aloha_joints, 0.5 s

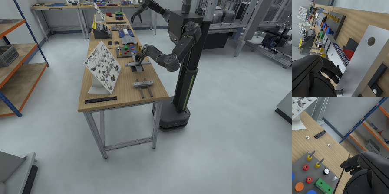R joints -65 71 92 126 88 -80 17, 361 -442 1209, 0 0 -100, 100 0 0, 81, tips 13 -10 103, 18 89 104, 3 89 105, -11 90 102, -24 88 86. L joints 58 40 -83 120 47 -49 -16, 438 9 978, 43 0 -90, 1 100 1, 43, tips 12 -11 105, 17 -67 105, 4 -67 105, -10 -58 101, -23 -62 92. Torso joints 827. Base. Camera 663 1138 1595, -19 -71 -67, -97 24 2
[1.019, 0.700, -1.444, 2.087, 0.822, -0.856, -0.276, 0.53, 0.012, -0.011, 0.105, 0.017, -0.067, 0.105, 0.004, -0.067, 0.105, -0.010, -0.058, 0.101, -0.023, -0.062, 0.092, -1.132, 1.244, 1.598, 2.190, 1.528, -1.395, 0.297, 1.00, 0.013, -0.010, 0.103, 0.018, 0.089, 0.104, 0.003, 0.089, 0.105, -0.011, 0.090, 0.102, -0.024, 0.088, 0.086, 0.827, 0.000, 0.000, 0.000]

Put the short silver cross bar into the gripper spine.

[1.019, 0.700, -1.444, 2.087, 0.822, -0.857, -0.276, 0.78, 0.012, -0.001, 0.104, 0.017, -0.077, 0.105, 0.004, -0.077, 0.105, -0.010, -0.078, 0.102, -0.023, -0.079, 0.091, -1.132, 1.244, 1.598, 2.190, 1.528, -1.395, 0.297, 1.00, 0.013, -0.010, 0.103, 0.018, 0.089, 0.104, 0.003, 0.089, 0.105, -0.011, 0.090, 0.102, -0.024, 0.088, 0.086, 0.827, 0.000, 0.000, 0.000]
